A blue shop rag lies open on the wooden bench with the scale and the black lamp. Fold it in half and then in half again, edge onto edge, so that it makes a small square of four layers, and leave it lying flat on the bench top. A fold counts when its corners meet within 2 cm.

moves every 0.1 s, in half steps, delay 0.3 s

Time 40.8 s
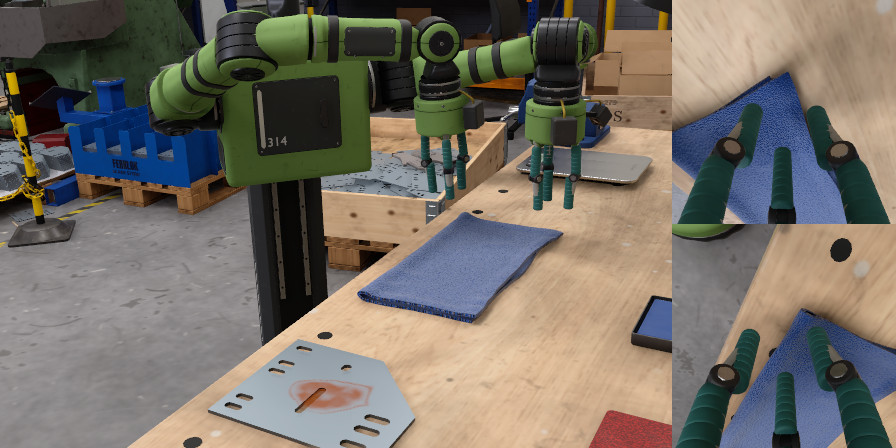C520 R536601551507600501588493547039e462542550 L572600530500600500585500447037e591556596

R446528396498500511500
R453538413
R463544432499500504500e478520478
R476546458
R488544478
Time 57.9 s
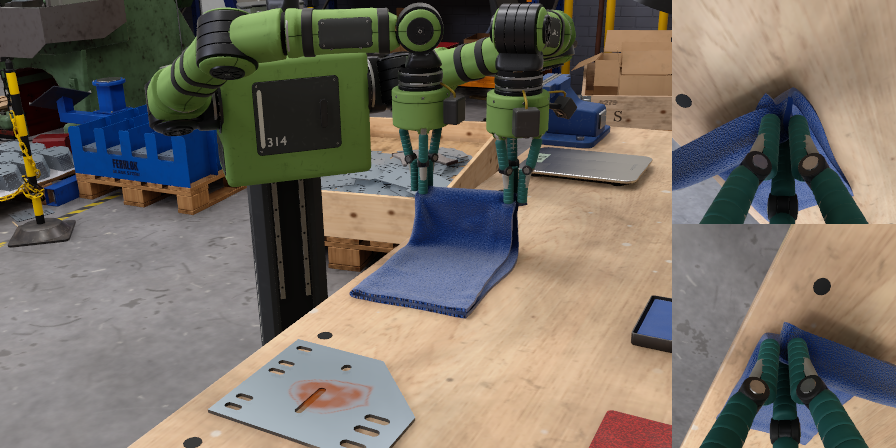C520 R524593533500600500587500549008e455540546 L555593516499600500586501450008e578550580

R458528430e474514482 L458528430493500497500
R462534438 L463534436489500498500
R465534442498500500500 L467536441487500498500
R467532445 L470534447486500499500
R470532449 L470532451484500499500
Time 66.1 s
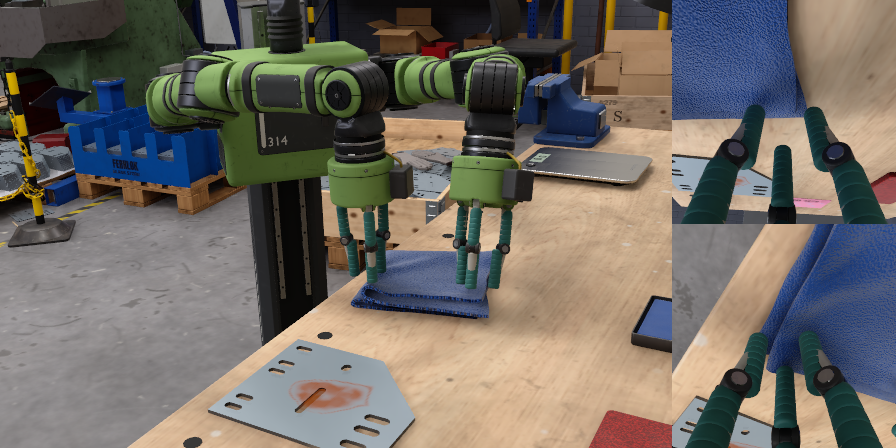C520 R502607487503600495579501562027e449555537 L534605473486594470598517509033e551560559

hold
L500502500
R500500500
hold
hold
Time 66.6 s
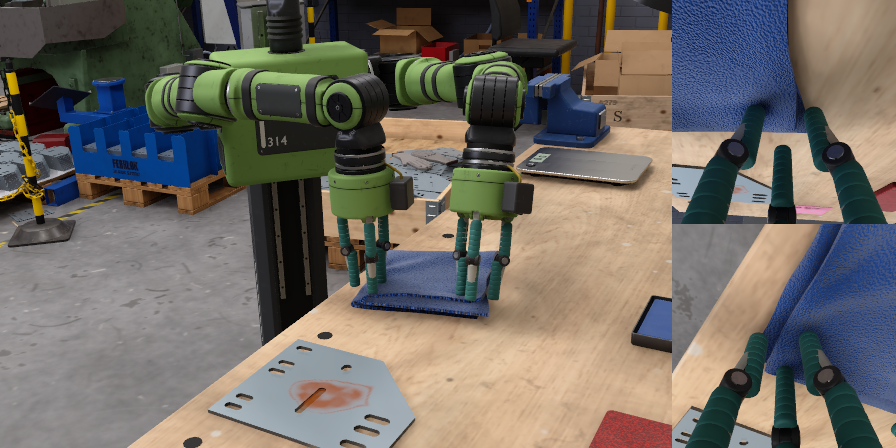C520 R502610487503600495579501562027e448556537 L534608473486594470598517509033e552562559

R502502502500500500496 L498500502500502500494
R505500503500500500492 L495500507500502500489
R505500505 L494502509
R507500505500500500497 L496502509500500500492
R507500505 L493502507
R507502505 L493502507
hold
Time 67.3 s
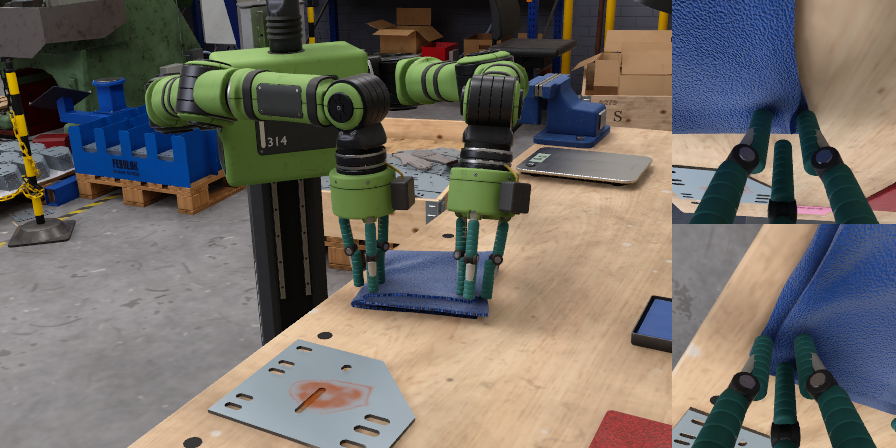C520 R502610487503600495579501561019e449556537 L534608474486594470598517508022e553561560

hold
hold
R500500500500500500492 L500500500500500500492
R500500500500500500492 L500502500500500500492
R500500500500500500492 L500502500500500500493
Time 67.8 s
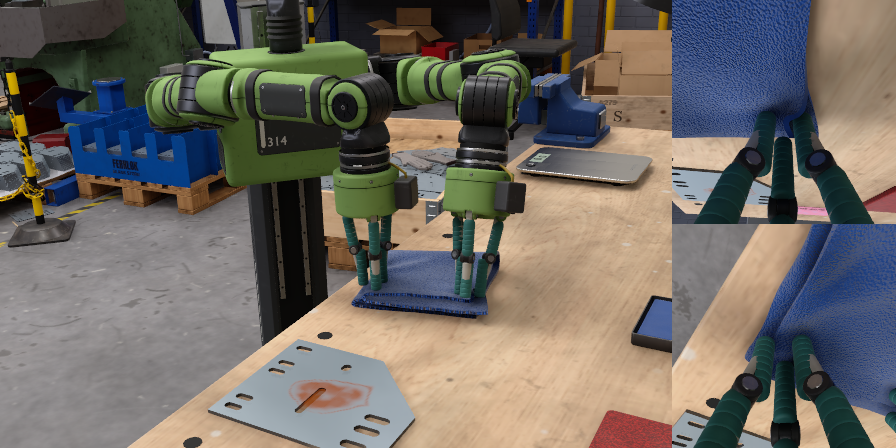C520 R503610488503600495579501561016e449556537 L533609475486594470598517508016e555561561

R500500500500500500495
hold
hold
hold
hold
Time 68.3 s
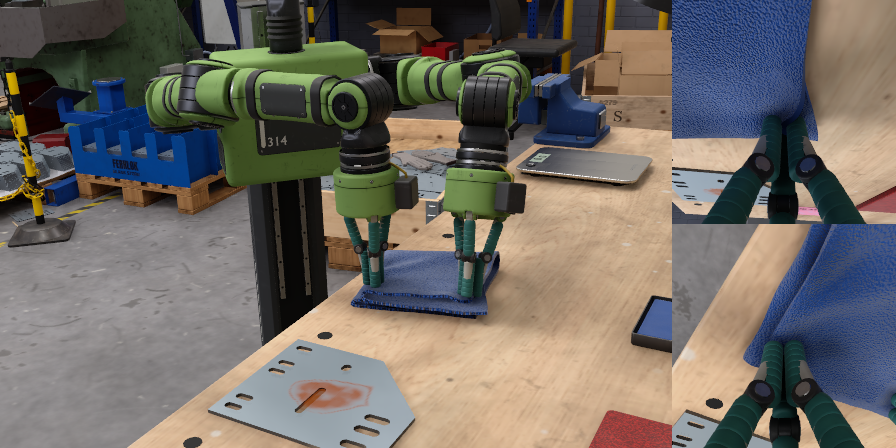C520 R503610488503600495579501561002e449556537 L533609475486594470598517508005e555561561

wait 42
R500498500 L500498500
R498484500 L498484500
R494470503 L498472500
R494470503 L498472500
R496482503
hold
hold
hold
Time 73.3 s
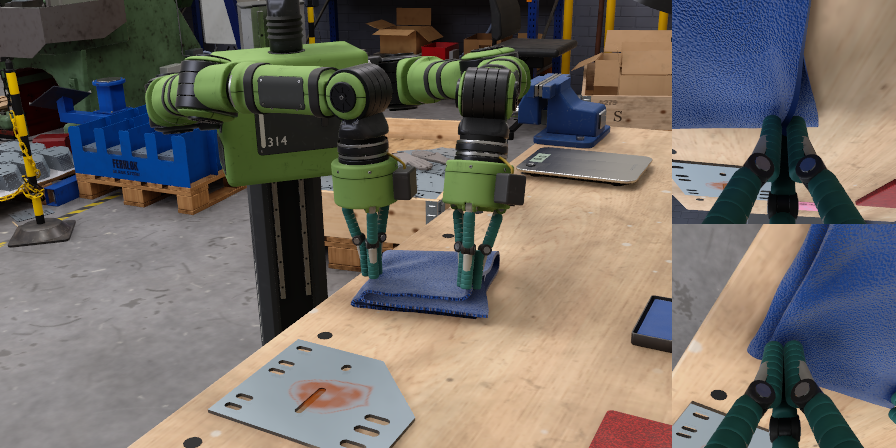C520 R503606488503600495579501561002e448554537 L532606475486594470598517508005e554560561

R496498491498514500530
R493496483498528498500
R491494475495540497500
R491496475495544497500
R493496475495544497500
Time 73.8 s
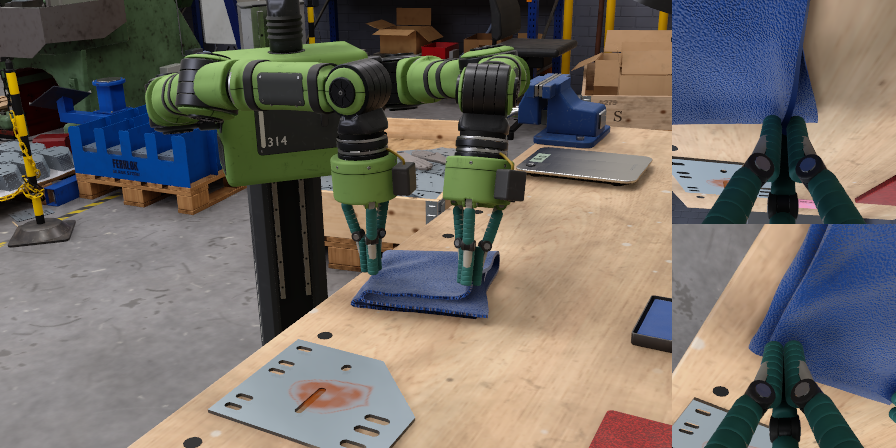C520 R503605488503600495580501560004e449554537 L532605475486594470598517508005e554560561

R493496475495544497500
R493496475495544497500
R491498475495542497500
R495510483495528497500
R496522491
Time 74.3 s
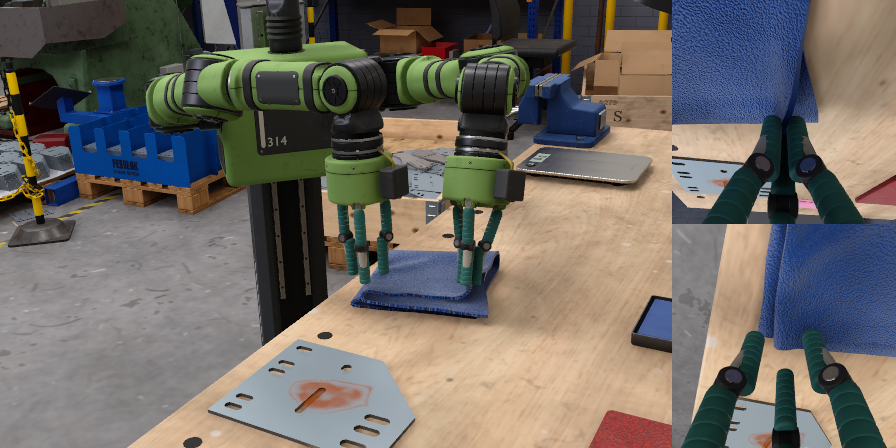C520 R501604483503600491594500533032e451555538 L532605475486594470598517508005e554560561

R500532498
R498532500
R500524500500500500500
hold
hold
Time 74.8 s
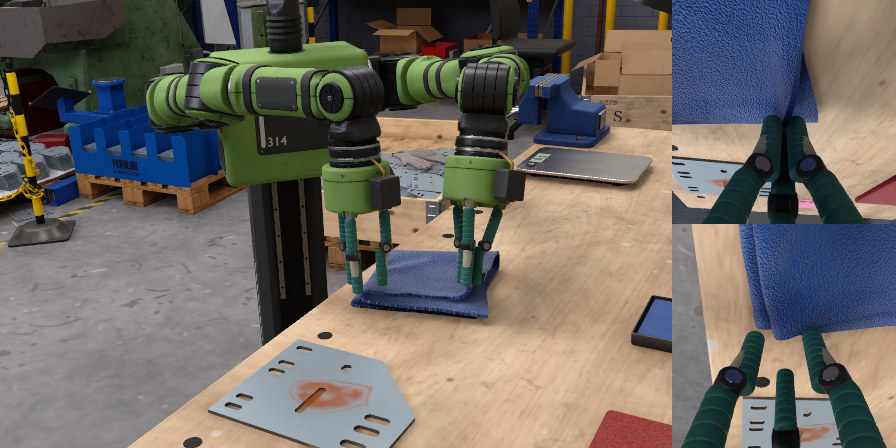C520 R500607479502599488599499514032e451556538 L532605475486594470598517508005e554560561

hold
R504500501500500500495
R507500503500500500490
R509500502
R509498502500500500493
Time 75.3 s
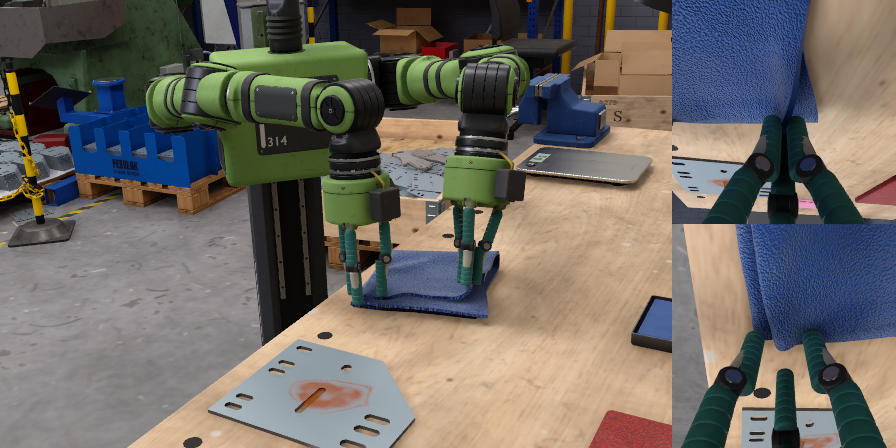C520 R500610479502599488599499514032e450557537 L532605475486594470598517508005e554560561

R509500504
R509500504
hold
hold
hold
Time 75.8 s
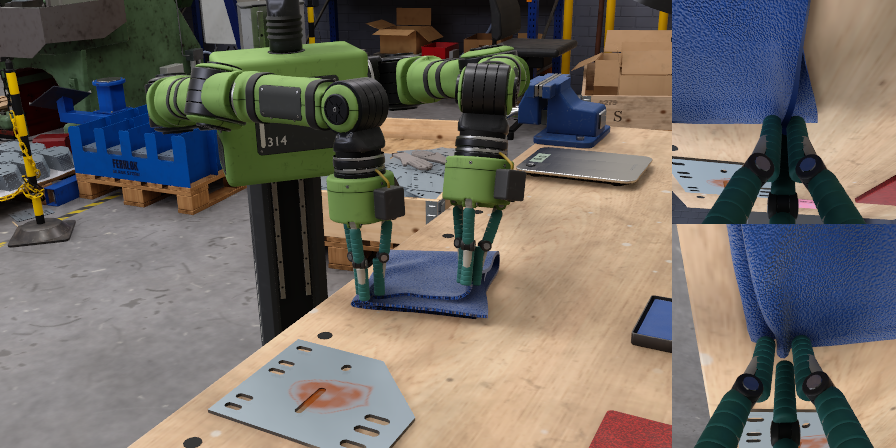C520 R501610480502599488599499514015e452558538 L532605475486594470598517508005e554560561

R500500500500500500492
R500500500500500500492
R500502500500500500493
hold
hold
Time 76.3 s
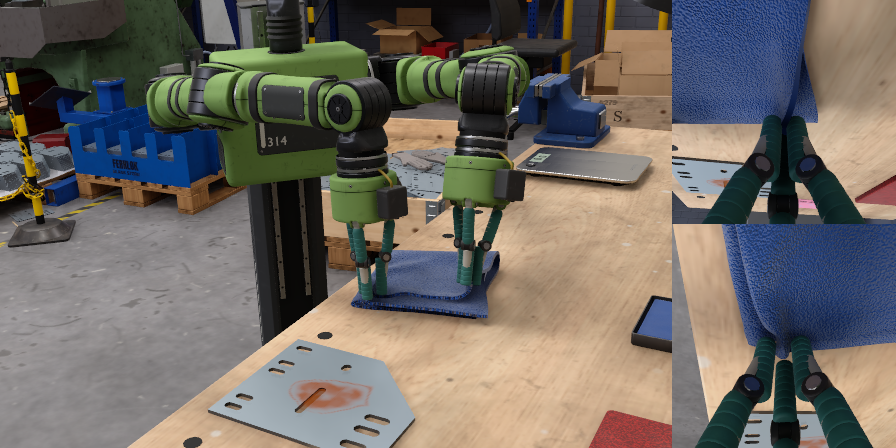C520 R502610480502599488599499514007e453558538 L532605475486594470598517508005e554560561

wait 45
R500498500
R500490500
R498478500
R498470500
R498470502
R498478502
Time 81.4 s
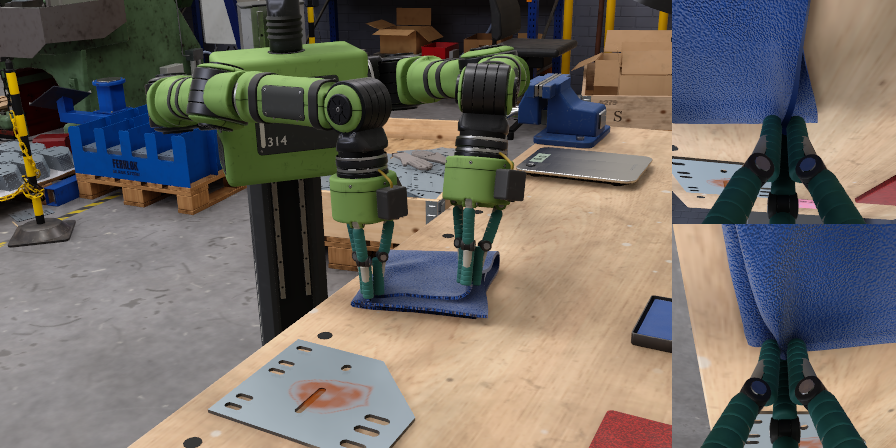C520 R502610480502599488599499514007e452558538 L532605475486594470598517508005e554560561

hold
hold
hold
R494500501 L493500497
R490498502 L489500494
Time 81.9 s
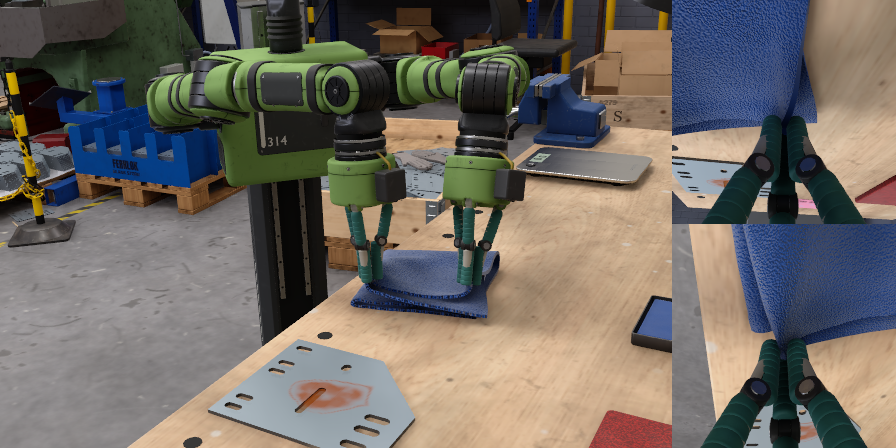C520 R502604481503599488599499514007e453556539 L532605475486594470598517508005e554560561

R487496505 L482500491
R485494505 L482500491
L487500494
R494498503
hold
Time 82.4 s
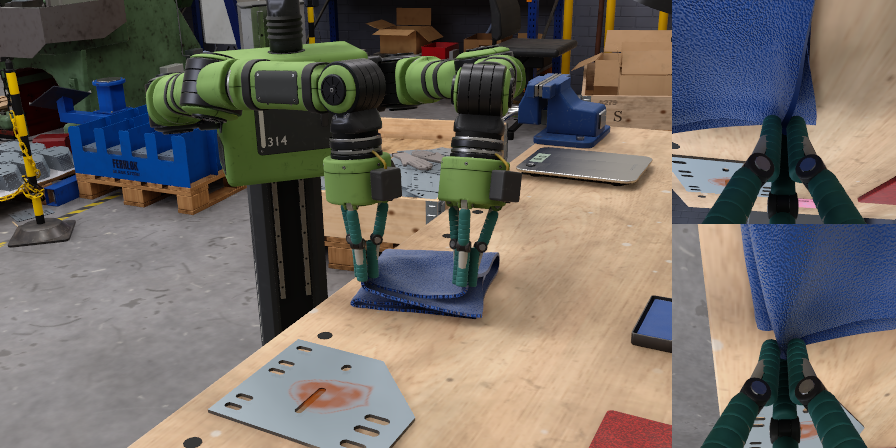C520 R500604481502599487599499514007e450554538 L530605474486594470598517508005e552560560

hold
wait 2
L497500496498500500500
L496500491496500503500
L494500489494500503500
L493498487494500503500
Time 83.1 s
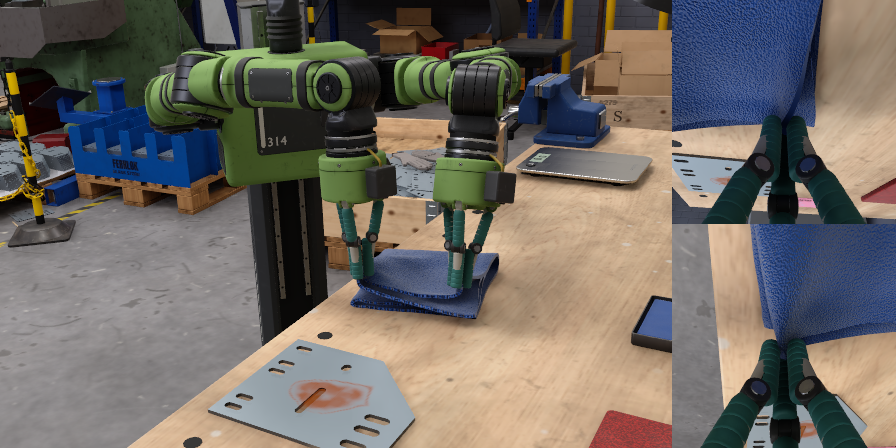C520 R499604482502599488599499514007e447553537 L529605474486594470598517508005e551560559

hold
hold
hold
hold
L500510500500498498500
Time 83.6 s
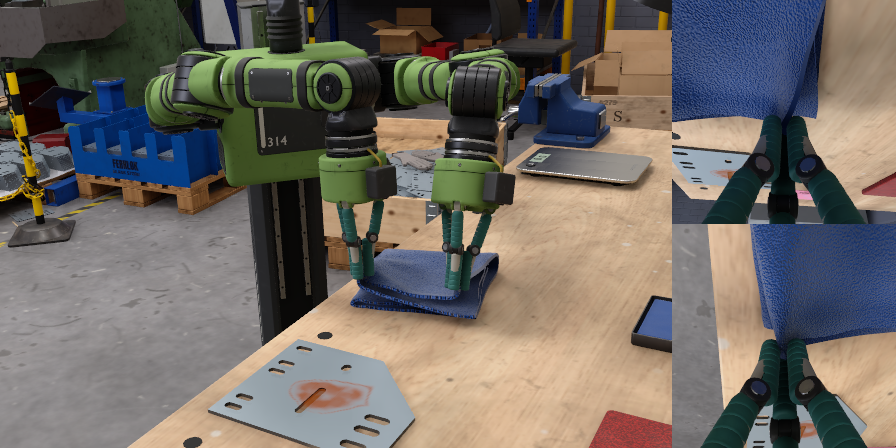C520 R499604482502599488599499514007e447553537 L528605472484593467598519507005e550560559

L500520500
L500528500497498496500
L502526500497500496514
L505516495
L509504492500500498522
L510498488
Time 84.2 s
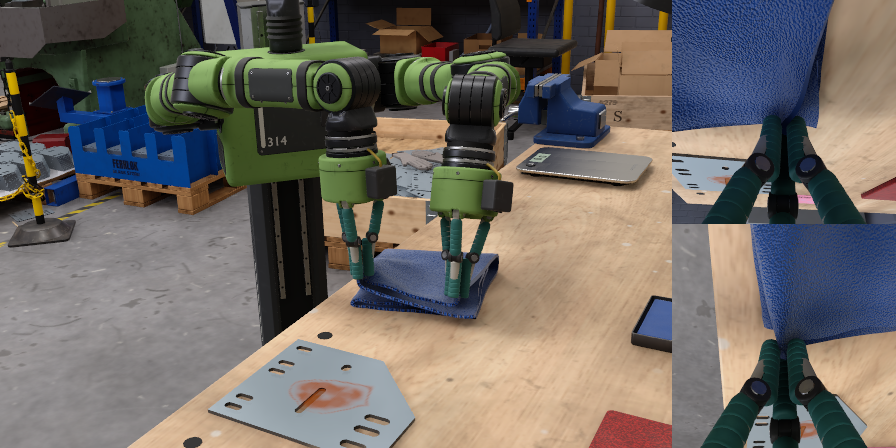C520 R499604482502599488599499514007e447553537 L528609471486593466598518508009e552562559

L508496488500500500513
L510498488
L510498488
L506500491
L503502493
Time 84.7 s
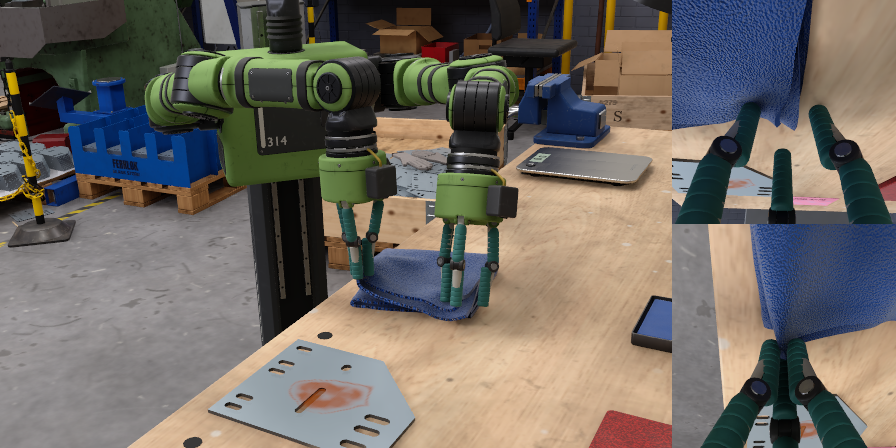C520 R499604482502599488599499514007e447553537 L530609470487593465598517508042e549563558

hold
hold
hold
L502504500
L500506500500500500492
L499506504
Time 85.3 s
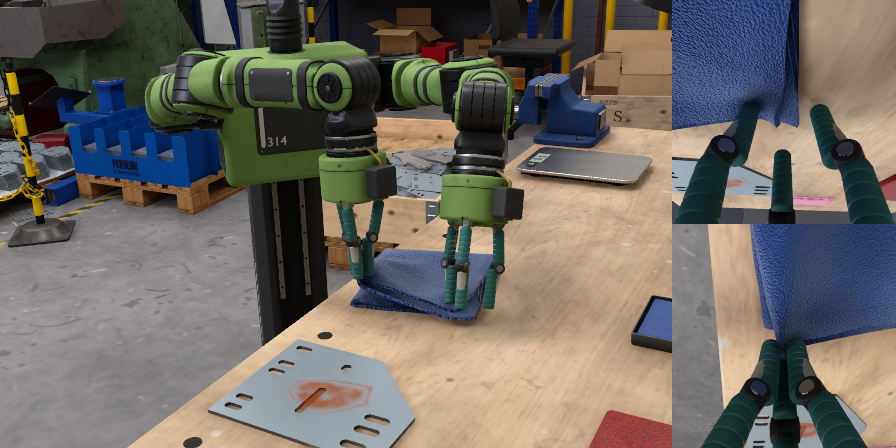C520 R499604482502599488599499514007e447553537 L531609468486593465598517508042e546563557

L495506507500500500486
L494504509
L494504509500500500490
L494504509
L493504507500500498491
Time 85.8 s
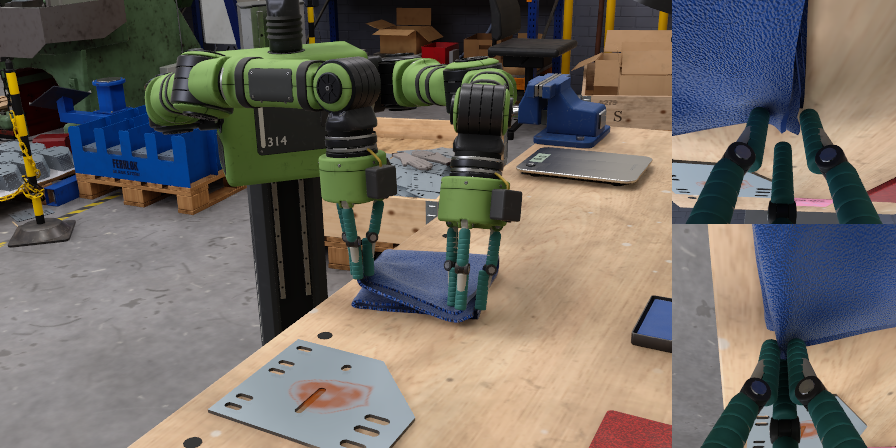C520 R499604482503599488599499514007e447553537 L530610469486593465598517508026e548563557

L493504507500500498492
hold
L497492505
L499480504
L499470504
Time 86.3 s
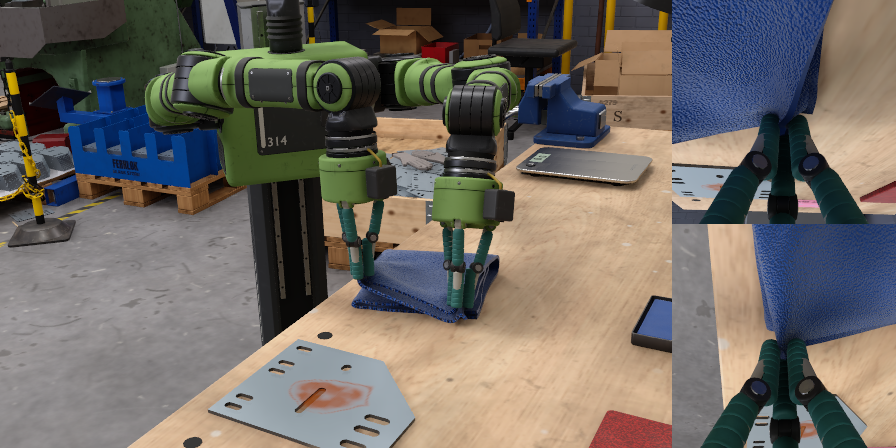C520 R499604482503599488599499514007e447553537 L529610471487593465598517508009e551563559

L499468504
L499476504
hold
hold
hold
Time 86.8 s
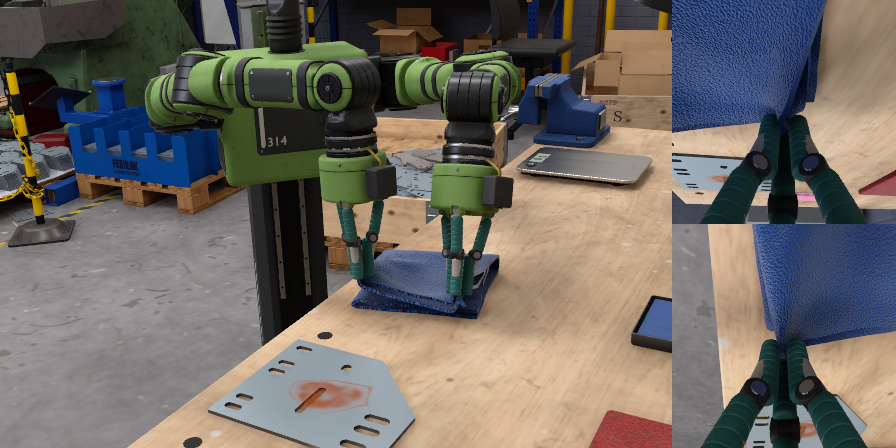C520 R499604482502599488599499514007e447553537 L529606472487593465598517508008e552561559

R504470509 L504468509
R508440521 L508436523
R515414538 L515408538
R520412551 L520408551e543450533
R526418562e501444524 L526416560e552452541
R527430568 L529430568e562458549
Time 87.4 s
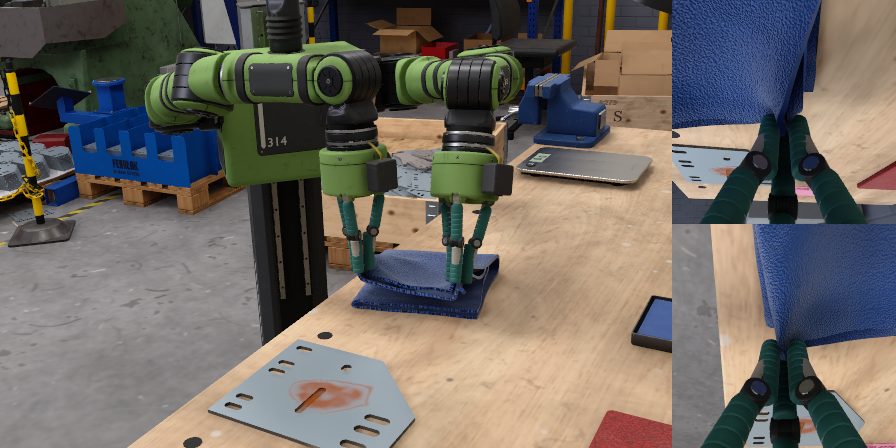C520 R500600482502599488599499514007e448551538 L529601473487593465598517508008e553558560

R530444574 L532446575502500502500
R528464572 L532464571
R513498534 L515500534
R493536487 L495536487
R480566449 L479566451
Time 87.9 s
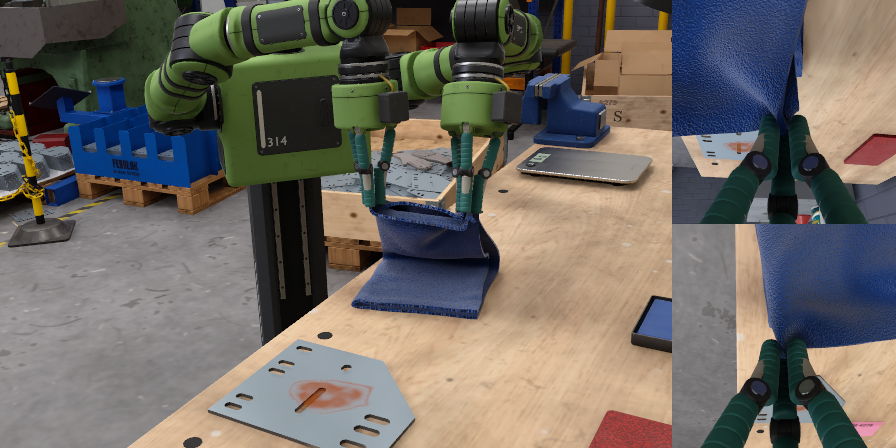C520 R505583495503599487599499514007e447540542 L534584486487593465598517508008e565549569

R476580437 L474580438
R477578443 L477578443
R481570455 L481572453
R484562460 L484564460
R485556464 L485556464
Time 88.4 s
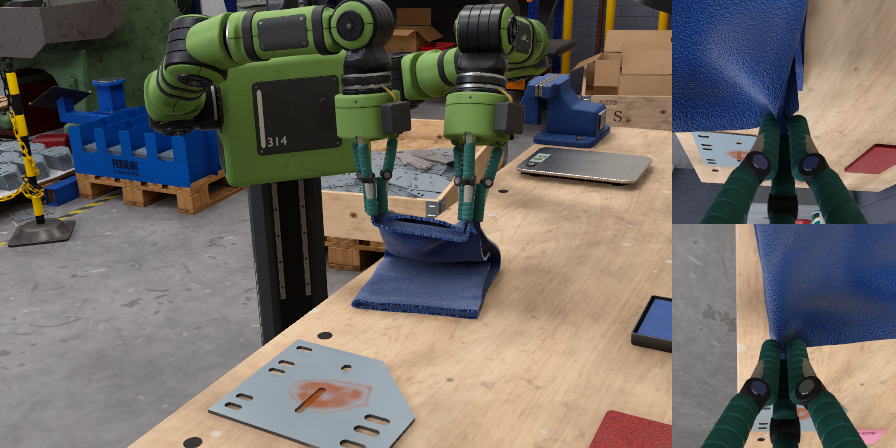C520 R504590494502599488599499514007e446543540 L534590485486593466598517508008e566553568

R489540474 L489538474
hold
L500504498
hold
hold
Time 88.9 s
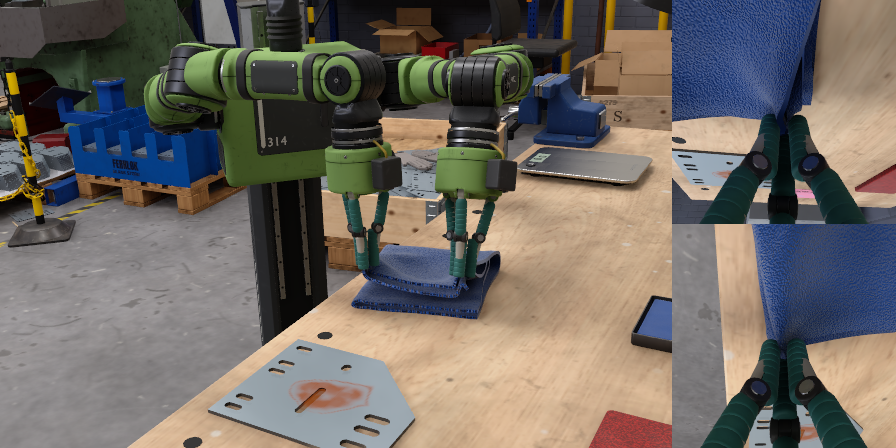C520 R501603486502599488599499514007e445551537 L530604476486593466598517508008e558560562

hold
R499508494 L499508494e493496497
R496514491 L496516491
R496524491 L496526491
R497528493 L498532490500500500511
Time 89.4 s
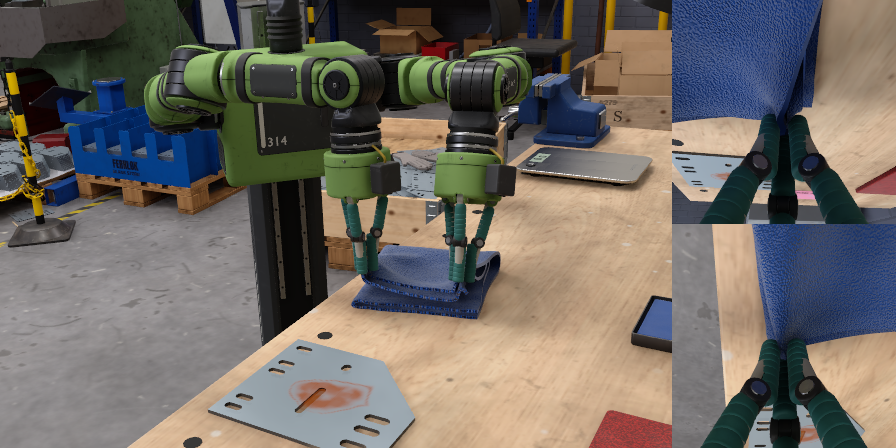C520 R501604485502599488599499514007e445551537 L530604476487593466598517508008e557560562

R499522496 L502526491
R500512498 L504512491500500500521
L506500491
L506496491500500500510
L508498490
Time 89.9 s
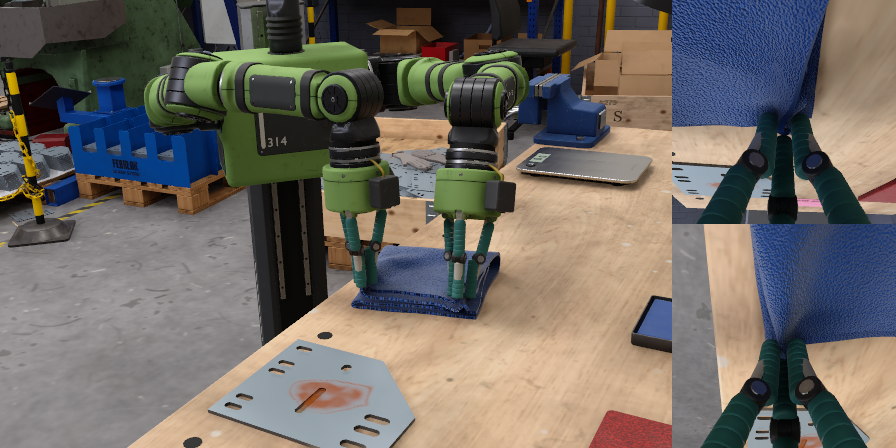C520 R500608484502599488599499514007e445554536 L530609474487593466598517508018e556562561

L508498490
L507500493
hold
hold
hold
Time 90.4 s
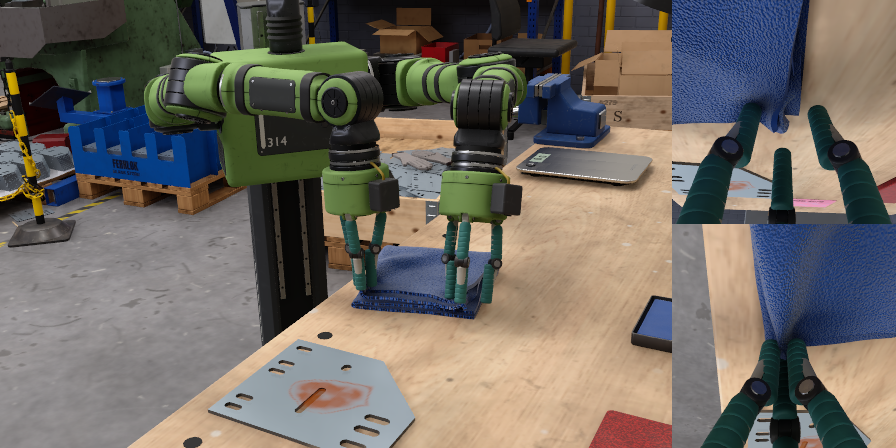C520 R500608484502599488599499514007e445554536 L531609472486593466598517508039e553563560

hold
L507494493497500496500
L512490488497498493500
L517490481495498493500
L519494480495498493500
L521500480495500495500
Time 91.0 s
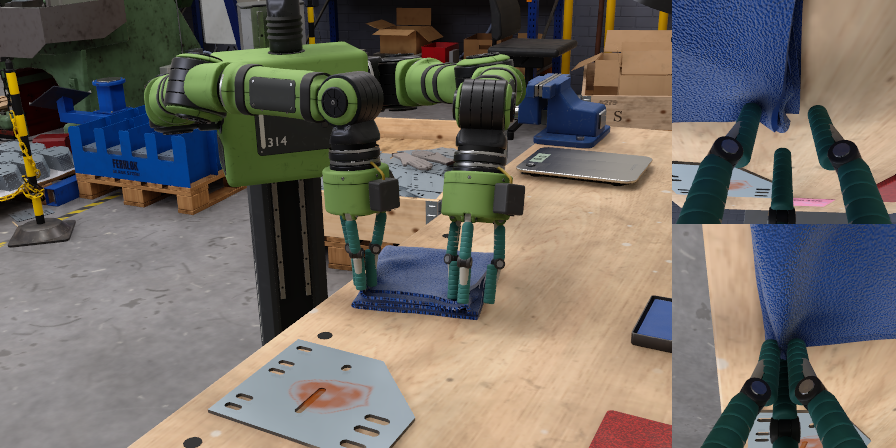C520 R500608484502599488599499514007e445554536 L532608471487593465598516508039e552563559

L521504482495500495500
L516510487
L509514492
hold
R498500500500500500514 L502506498
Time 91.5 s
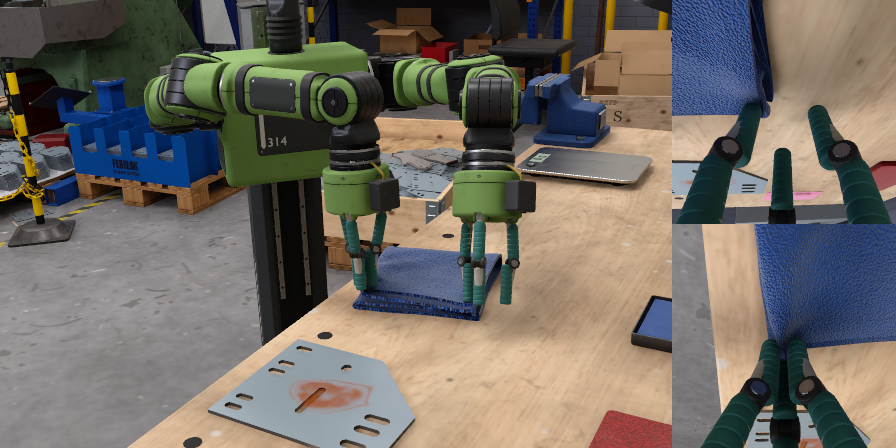C520 R500608484503599487599499514007e445554536 L536608467492592462599512508039e549563558

R494502499 L502490500
R487502498500500500524 L502474502
R483502497 L503456504
R483500497 L503446507
L501458508
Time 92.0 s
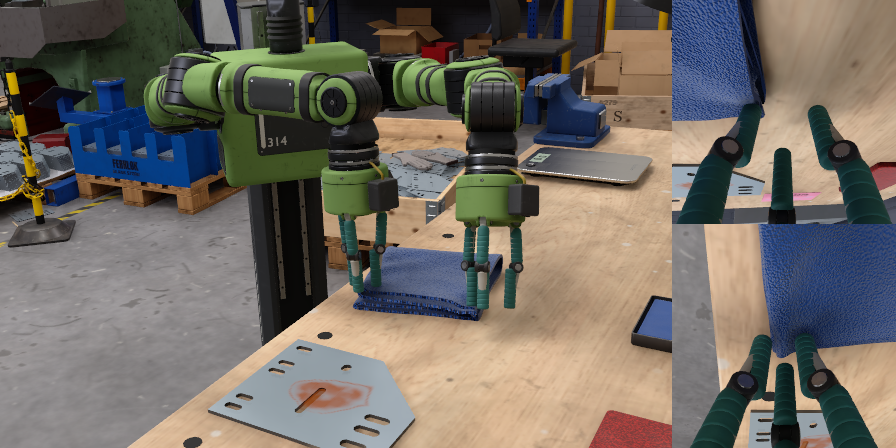C520 R499609484503599487599499514025e445554536 L537608467492592462599512508039e548563558

hold
L500494502
hold
hold
hold
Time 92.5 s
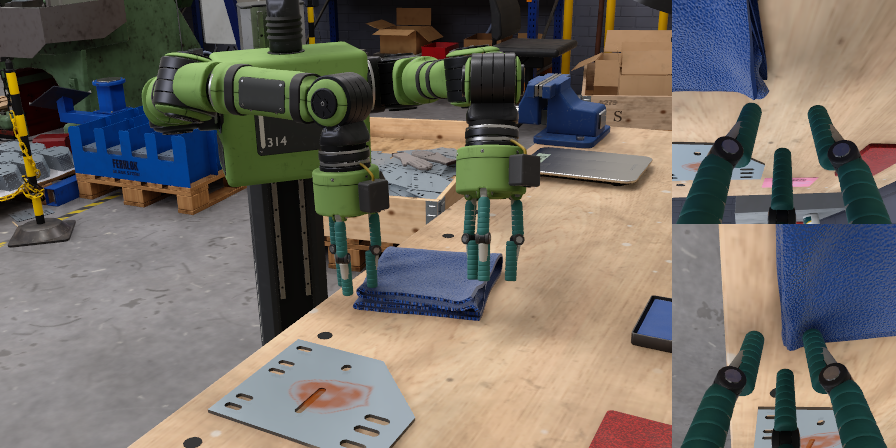C520 R497609483503599487599499514033e442553535 L537600468492592461599512508039e548559558

hold
R500486498 L497504493
R495474495 L493510487
R489474494 L491518485
R481490495 L494524489
R483510497 L497530493
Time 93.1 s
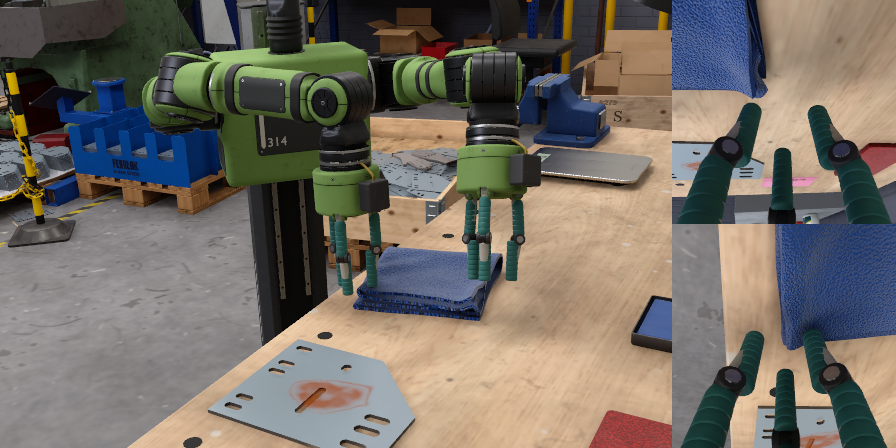C520 R497608483503599487599499514033e442553535 L537600467492592461599512508039e548559558

R489524498 L499536494
R496532499 L501540496
R498534498 L504536497
L502526500
R500512500
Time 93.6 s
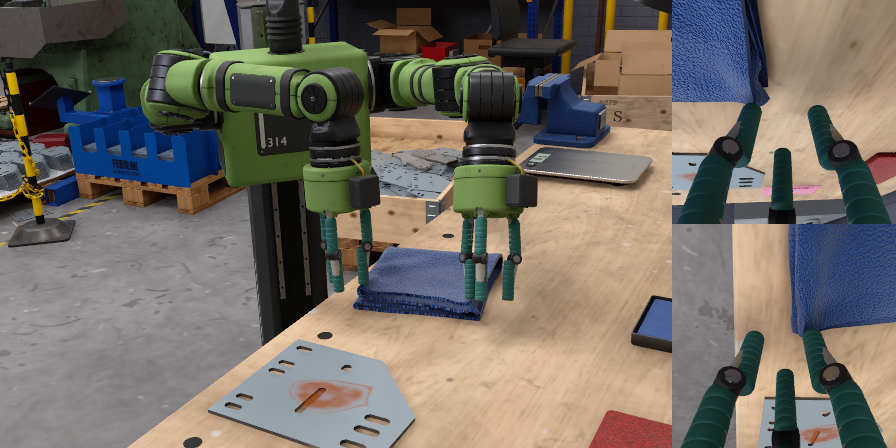C520 R494608482503599487599499514033e439552535 L536606465492592462599512508039e543562556

R500504500
hold
hold
R500500500 L502502498
R500484502 L502484500
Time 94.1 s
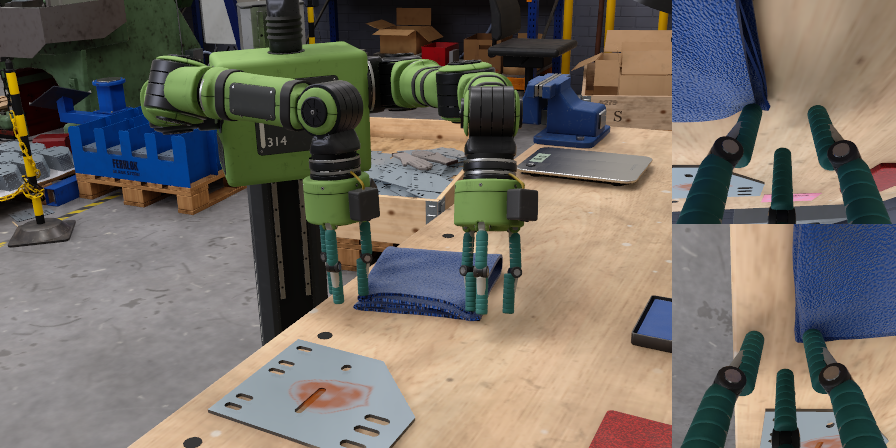C520 R494611482503599487599499514033e439554534 L536610465492592461599512508039e545565556

R503464504 L503464504
R503448506 L501446506
R506444509 L501440508
R503458507 L501456506
hold
L500496500
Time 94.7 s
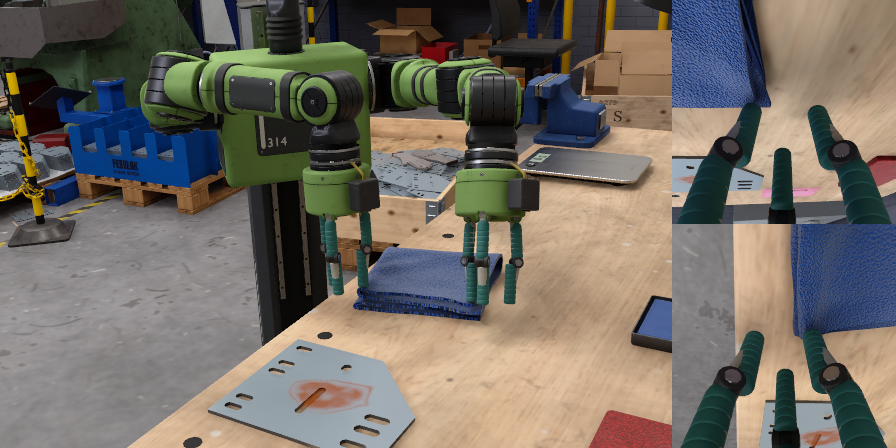C520 R494606483503599488599499514033e439552535 L537605465492592461599512508039e544562557

hold
hold
R499472514504500501511e502482510 L514472512499498496510e527476515
R498446531507500503528e501466514 L529446523497498493525
R497424549511500502500 L550428537496496489500
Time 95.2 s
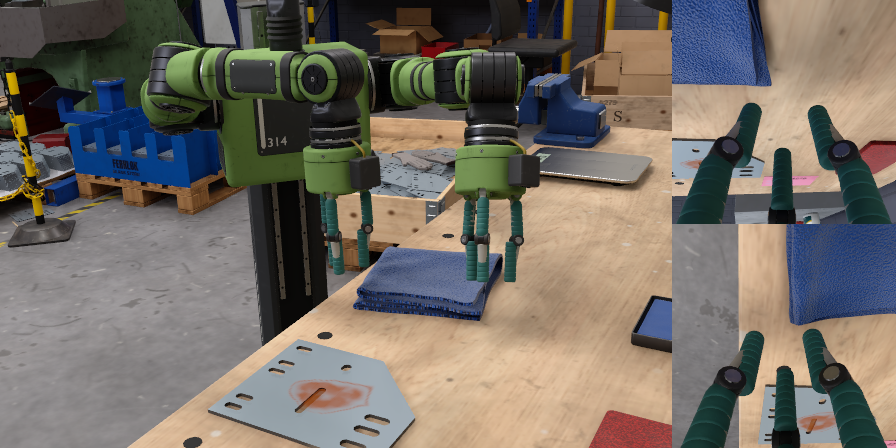C520 R494601483503599488599499514033e440550536 L537600466492592462599512508039e544560557

R498424564513500504535 L560432548495496485533
R495432570515500503500 L569442552495496483500
R493444571515500503500 L570456550494496481500
R494464552513500502500 L554474537
R497482529
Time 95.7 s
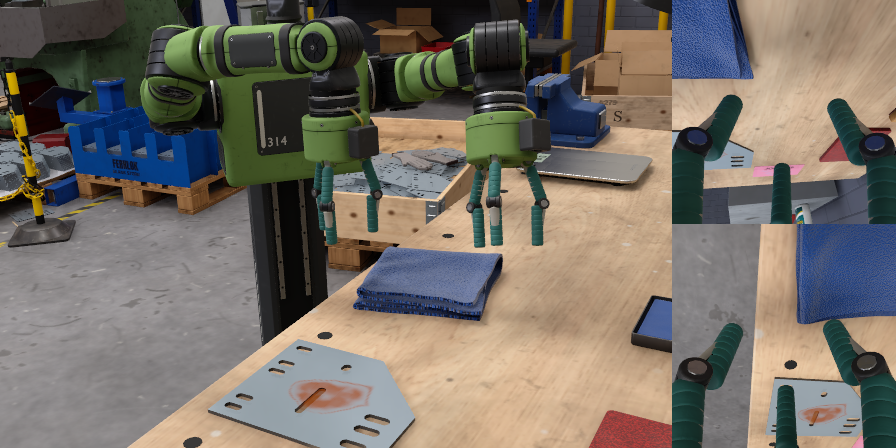C520 R494589492501600494599500514080e439542539 L545588472500591459599504510081e557551564

L507498505502500498500
hold
R500502498
hold
hold
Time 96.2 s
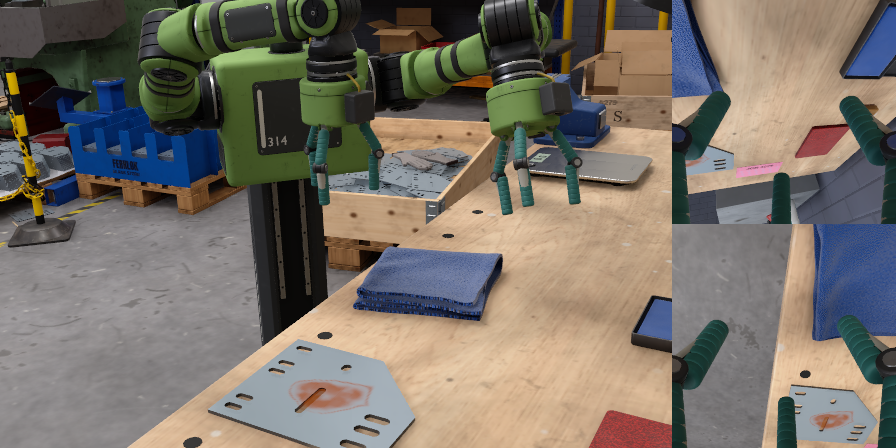C520 R493583500500600500599500514082e437539539 L553584478507590457599498511082e564549569

hold
L500500500
hold
hold
hold
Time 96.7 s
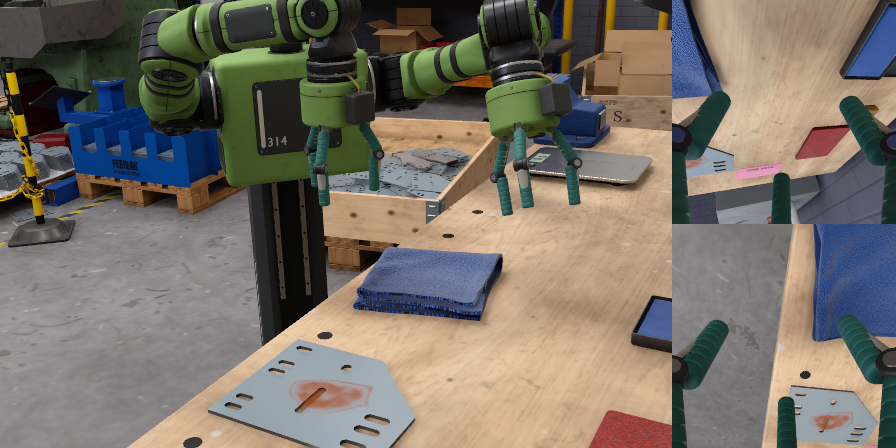C520 R493583500500600500599500514082e437539539 L553584478507590457599497511082e564549569

hold
hold
hold
hold
hold
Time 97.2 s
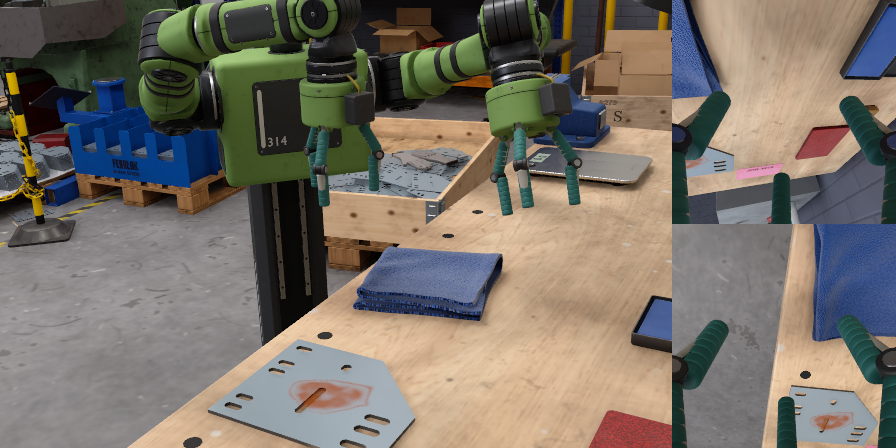C520 R493583500500600500599500514082e437539539 L553584478507590457599497511082e564549569

hold
hold
